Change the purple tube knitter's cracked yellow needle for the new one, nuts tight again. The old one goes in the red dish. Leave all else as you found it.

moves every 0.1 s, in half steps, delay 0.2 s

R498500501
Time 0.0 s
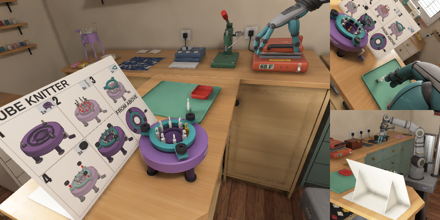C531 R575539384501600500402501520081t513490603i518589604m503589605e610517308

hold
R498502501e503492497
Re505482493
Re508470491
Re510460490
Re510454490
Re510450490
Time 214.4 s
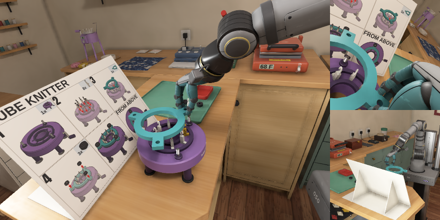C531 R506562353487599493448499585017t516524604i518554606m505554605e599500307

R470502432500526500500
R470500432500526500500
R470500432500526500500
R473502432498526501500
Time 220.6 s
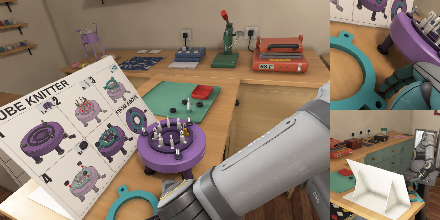C531 R489600311484599501497498600039t513513604i518565605m503564605e567515290

R500408497499488493500
R500390497500476484500m500501500
R503382500499466477500
R501386502500462474500
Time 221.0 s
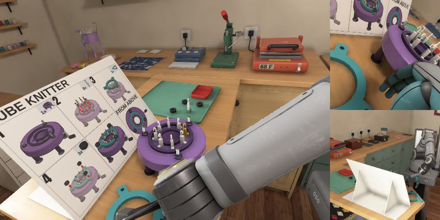C531 R489589310486599501494498600040t513513604i518565605m503565605e570512292

R503408503500458482500
R504430502501454489500
R510448502501452494500
R512456505500452497500
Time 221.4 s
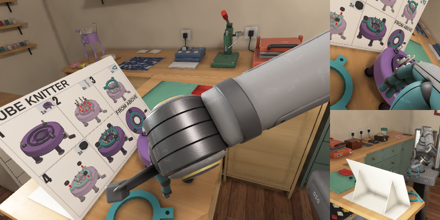C531 R490572310498600499473501596040t513513604i518565605m503566605e576508295

R514462507500452500500
R515466509500452500500
R519470510500452500500
R522474511500452500500
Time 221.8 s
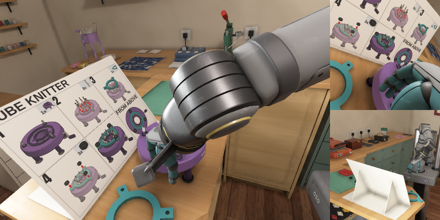C531 R492565310500600499448501585040t513513604i518565605m503566605e584504298

R523476512500452500500
R523480512500452500500
R523486512500458500500
R520490512500464500500
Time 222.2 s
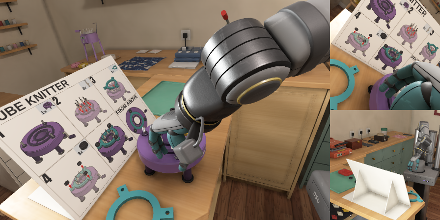C531 R496561312500600499426501568040t513513604i518565605m503566605e593501302

R516494510500472500500
R511496507500480500500
R507498505500488500500
hold
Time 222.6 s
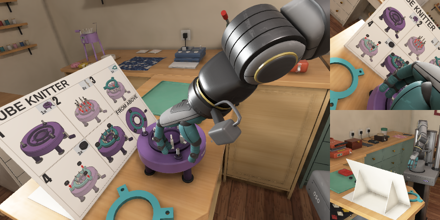C531 R499559313500600500414500552040t513513604i518565605m503566605e600500304

hold
hold
hold
B501496500
B502485500
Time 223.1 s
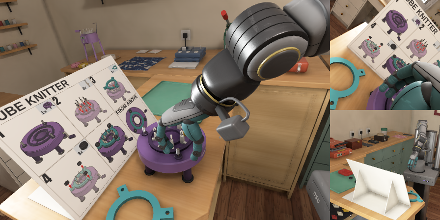C531 R500559313500600500412500548040t513513604i518565605m503566605e602500304

B504470500
B506456500
B507447499
B507444499
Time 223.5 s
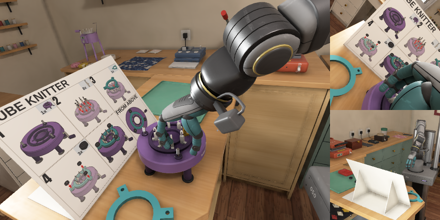C531 R500559319500600500413500548040t513513604i518565605m503566605e602500310

B507448500
B506456500
B504469500
B502485500
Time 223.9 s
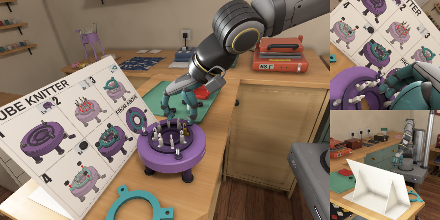C531 R502559343500600500413500549040t513513604i518565605m503566605e604500333

hold
hold
hold
hold
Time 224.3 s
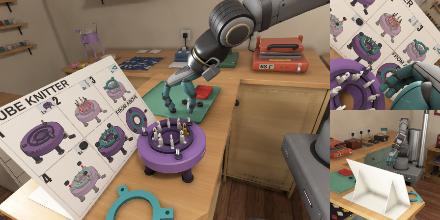C531 R503559351500600500413500549040t513513604i518565605m503566605e605500341

hold
hold
Ri500501500
Rt499496501i499506501m500493498
Rt500488501i498514501m501479485
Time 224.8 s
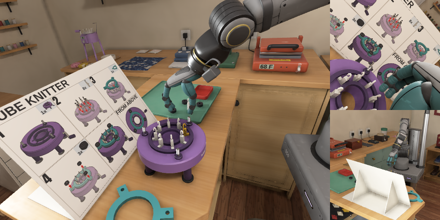C531 R503559351500600500413500549040t513513604i518565605m503566605e605500341

Rt500481500i496520499m501472468
Rt500481498i496517497m501479463
Rm501492476
Rm501498490
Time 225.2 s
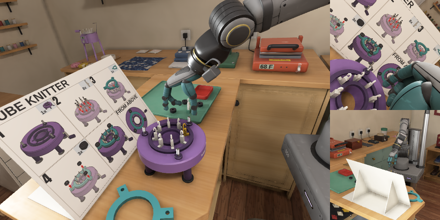C531 R503559351500600500413500549050t513499605i515582606m504541583e605500341

Rm501499495
Ri500501500m500500496
hold
hold
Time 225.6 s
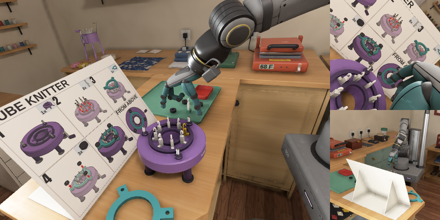C531 R503559351500600500413500549060t512490603i513589603m505536565e605500341

R500502503500496500500t500511502i500488502
R500504503500492500500t500517502i500483502
R501506502500484500500t500516501i500484501
R503508503500478500500t500512500i500488500
R503512503500470500500t500510500i500489500
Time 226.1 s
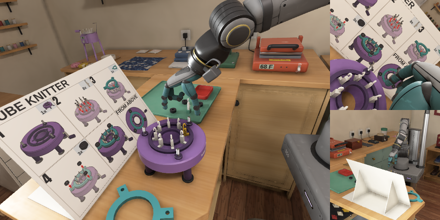C531 R503559351500600500412500547047t513498605i513579605m505537563e605500341

R504516505500464500500t500513500i500488500
R504518505500458500500t500512500i500490500
R504518505500458500500t501511498i501489498m500500499
R504518505500456500500t500499500i500498500m500499500
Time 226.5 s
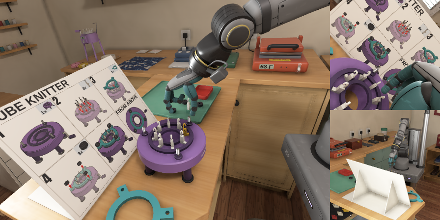C531 R503561351501600500406501533025t513513605i513564606m505537563e606499342

R504516505500458500500t500501500i499499500
R504514505500462500500t501514496i501486496m500500499
R503512503500468500500t500501500i499500500m500501500
R501510504500474500500t500499501
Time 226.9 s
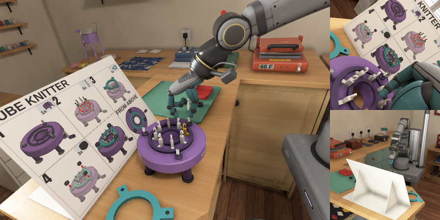C531 R504564352501600500400501510015t513519604i513557605m505536562e606499343

R500508503500482500500i499508502m500500501
R500504503500488500500t500497501
Rt500499500
hold
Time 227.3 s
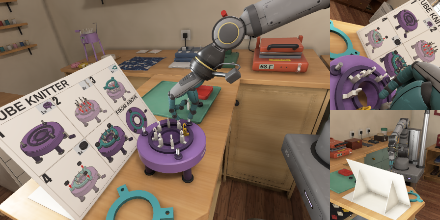C531 R505566352501600501400501494012t513522605i513556605m505537562e605499343

hold
hold
R501508502
R501518502
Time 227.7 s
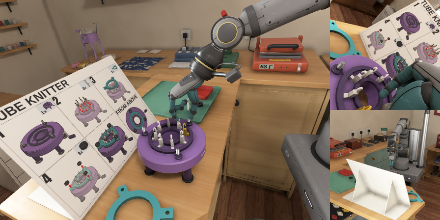C531 R505566352501600501400501491013t513521605i513557605m505537563e605500343

R503524500
R501526502498500501500
R501528502
R500530503
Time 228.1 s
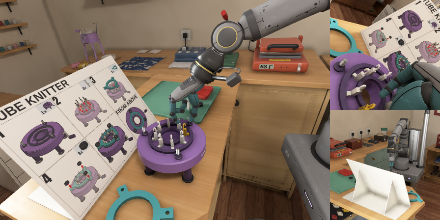C531 R505569352501600501400501491013t513521605i513557605m505537563e605500343

R500532500
R500530500
R500522500
hold
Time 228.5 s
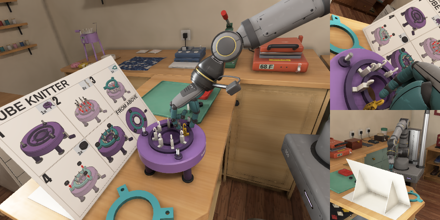C531 R505574352500600500400500491013t513521605i513557605m505537563e603500343

hold
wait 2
Rt500506500i500495500
hold
Ri500495500
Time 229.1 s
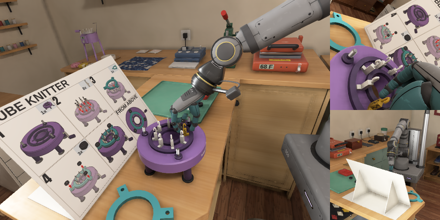C531 R505576352500600500400500491013t513521605i513557605m505537563e602500343

Rt500505500i501495500
Rt500505500i501495500
Ri501495500
Rt500505500i501495500
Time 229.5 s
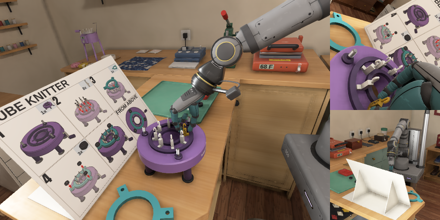C531 R505576352500600500400500491004t513527605i513552605m505537563e602500343

Rt500502499i500497499
Rt501507497i501492497m500500498
Rt501512495i502488495m500500497
Rt501514495i502486494
